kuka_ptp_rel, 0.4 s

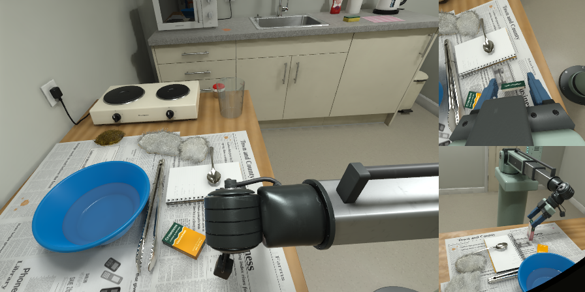R joints -93 93 110 152 -40 -99 95, 154 743 116, 64 -8 -77, -12 -99 0, 65. Camera -138 768 521, 78 1 -63, -3 -100 -5

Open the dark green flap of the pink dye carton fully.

GRIP(58.8)
